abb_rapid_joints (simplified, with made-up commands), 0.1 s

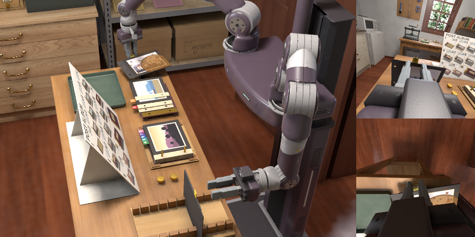R joints 46 53 19 69 -4 40 37, 393 -542 917, -4 -2 -100, -98 -17 4, 18. L joints 63 30 68 87 -67 -92 -5, 393 388 1019, 100 -6 -1, -6 -100 1, 28. Torso joints 791. Base. Camera 842 1343 2129, -26 -73 -63, -95 32 2
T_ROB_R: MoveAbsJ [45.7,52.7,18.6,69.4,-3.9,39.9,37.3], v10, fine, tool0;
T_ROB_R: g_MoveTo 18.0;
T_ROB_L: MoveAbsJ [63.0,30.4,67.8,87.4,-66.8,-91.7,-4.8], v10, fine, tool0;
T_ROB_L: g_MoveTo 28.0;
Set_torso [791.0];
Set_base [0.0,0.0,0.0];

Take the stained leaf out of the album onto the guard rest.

T_ROB_R: MoveAbsJ [47.3,53.1,18.8,69.1,-1.5,39.7,42.3], v80, fine, tool0;
T_ROB_R: g_MoveTo 0.0;
T_ROB_L: MoveAbsJ [63.0,30.4,67.8,87.4,-66.7,-91.7,-4.7], v10, fine, tool0;
Set_base [0.2,0.1,0.0];
